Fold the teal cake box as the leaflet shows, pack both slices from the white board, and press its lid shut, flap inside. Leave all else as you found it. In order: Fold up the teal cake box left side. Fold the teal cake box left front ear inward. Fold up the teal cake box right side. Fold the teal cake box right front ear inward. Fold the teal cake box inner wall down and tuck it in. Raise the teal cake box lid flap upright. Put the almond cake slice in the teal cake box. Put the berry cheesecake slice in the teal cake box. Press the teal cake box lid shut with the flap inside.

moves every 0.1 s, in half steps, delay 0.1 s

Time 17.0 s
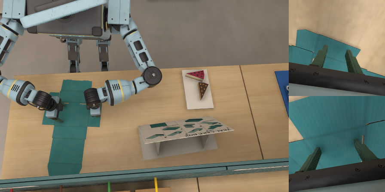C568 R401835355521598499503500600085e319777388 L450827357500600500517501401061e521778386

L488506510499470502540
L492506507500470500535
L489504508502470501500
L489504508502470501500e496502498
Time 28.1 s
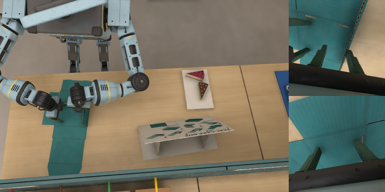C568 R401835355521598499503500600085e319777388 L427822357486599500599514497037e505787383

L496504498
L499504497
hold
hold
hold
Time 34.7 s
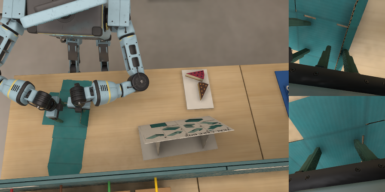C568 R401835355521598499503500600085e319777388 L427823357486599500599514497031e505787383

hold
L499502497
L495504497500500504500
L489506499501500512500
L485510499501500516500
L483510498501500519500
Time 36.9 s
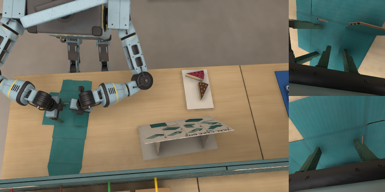C568 R401835355521598499503500600085e319777388 L420830357457590501590543497031e511797390

hold
hold
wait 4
L496506498
L499500497
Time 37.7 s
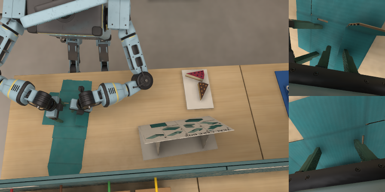C568 R401835355521598499503500600085e319777388 L420829357457590501590543497031e511797390

L503494499500500496500
L507486499498500490500
L510484498498500486500
L513484498500500482500
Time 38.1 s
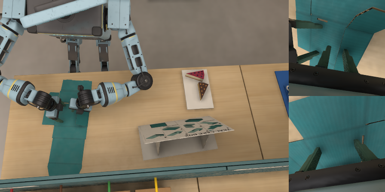C568 R401835355521598499503500600085e319777388 L421827357463593500593537497031e510794388

L516484499501500480500
L521486499500500478500
L521490499499500479500
L520492497500500482517
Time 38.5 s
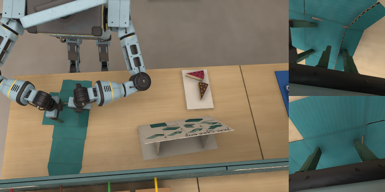C568 R401835355521598499503500600085e319777388 L425823357478597500597522497030e507789384

L517492498501500485500
L513490498499500488529
L513492498
L513492498501500498523
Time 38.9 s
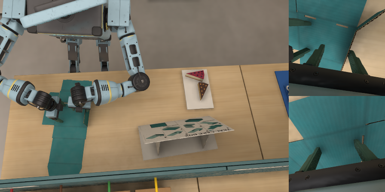C568 R401835355521598499503500600085e319777388 L428821357486599500599514497066e506786383

L513494498
L513496498500500500520
L512494499
L511490501500500500512
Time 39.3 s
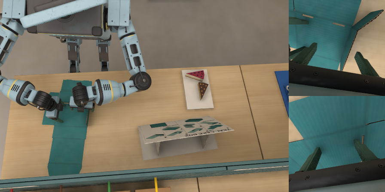C568 R401835355521598499503500600085e319777388 L431820357486599500599514497100e508785383

L510486498
L508482497
L507478499
L505480498
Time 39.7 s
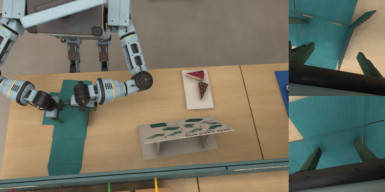C568 R401835355521598499503500600085e319777388 L433815357486599500599514497110e510784383

L503490499
hold
hold
hold
L513500505501500498460e515490501
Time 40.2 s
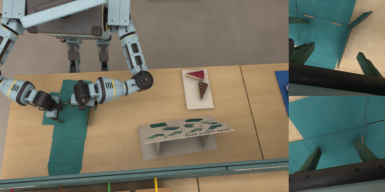C568 R401835355521598499503500600085e319777388 L434814357486599500599514497110e510783383

L529500513500500496460e531480505
L545500521501500494460e546472511
L553502528501500494460e548480516
L552502529500500491468
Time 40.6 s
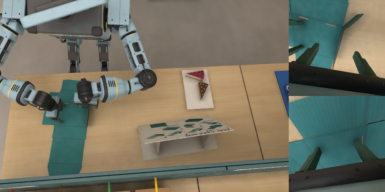C568 R401835355521598499503500600085e319777388 L441814361490599500599510497074e519778385

L549504528500500491500
L543504525500500491500e535482516
L539506525502500492500e534472513
L533516524501500494500e528484515
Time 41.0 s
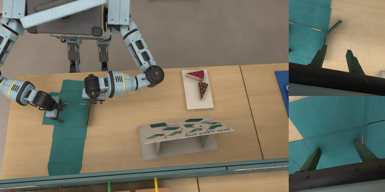C568 R401835355521598499503500600085e319777388 L451814367496600499600504497050e526775389

L528528524501500494500
L519540519
L510550514501500498500
L505556507
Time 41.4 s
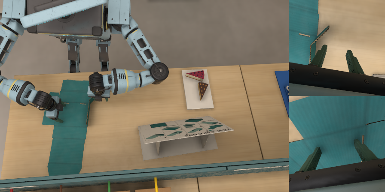C568 R401835355521598499503500600085e319777388 L456821372499600500600501497050e530778392

L501554503
L500546500
L501534498
L501520498
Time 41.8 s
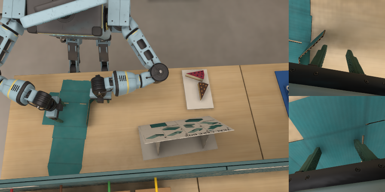C568 R401835355521598499503500600085e319777388 L457832373500600500600500497050e531782394

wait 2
L501500498
hold
L499500502
L496500507
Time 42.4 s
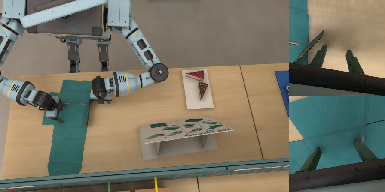C568 R401835355521598499503500600085e319777388 L457833373500600500600500497050e531783395

L495502509
L495502509
L495500509
L495500509
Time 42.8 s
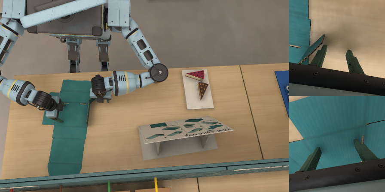C568 R401835355521598499503500600085e319777388 L456833375500600500600500497050e530783395

L495502509
L494504508
L493504510
L493502510
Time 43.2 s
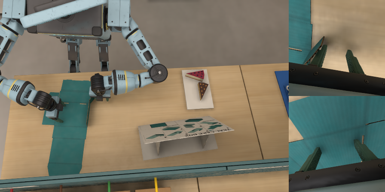C568 R401835355521598499503500600085e319777388 L454834378500600500600500497050e530784394

L492502507
L493502505
L493500505
L492500507
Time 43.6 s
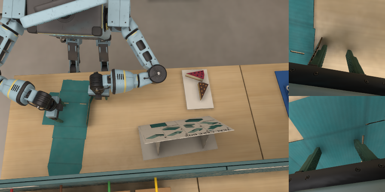C568 R401835355521598499503500600085e319777388 L453834379500600500600500497050e529785394

L492500507
L492502507
L491502504
L489500503
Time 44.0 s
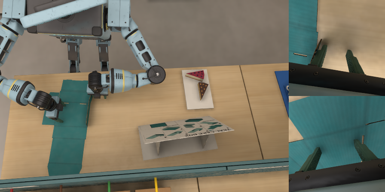C568 R401835355521598499503500600085e319777388 L451834381500600500600500497050e527786393

L487500502e488496489
L487502502
L488502501
L488500501
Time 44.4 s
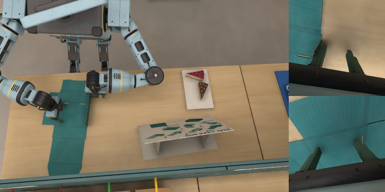C568 R401835355521598499503500600085e319777388 L448834382500600500600500497050e525785391

L488500501
L488500501
L487500500
L488500498
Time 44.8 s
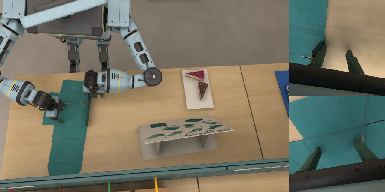C568 R401835355521598499503500600085e319777388 L446834382500600500600500497049e522786390

L488500496
L488500496
L488502498
L488502498
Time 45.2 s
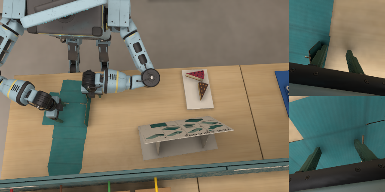C568 R401835355521598499503500600085e319777388 L443833382500600500600500497049e520787389

L487502495
L485502494
L502502501
L504502500500500500500
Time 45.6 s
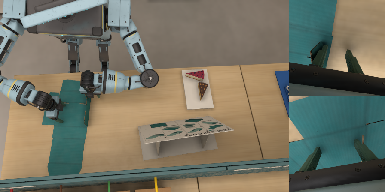C568 R401835355521598499503500600085e319777388 L443833382500600500600500497049e519787389

hold
hold
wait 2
L497502501502500505500
L496502500501502516500
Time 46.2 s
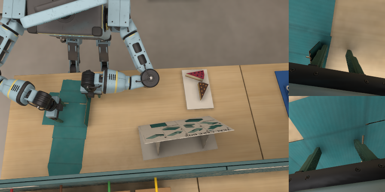C568 R401835355521598499503500600085e319777388 L443834382500600500600500497048e520787389

L494502499500502525500
L489500494501500528500
L488500494501500523500
L488502494
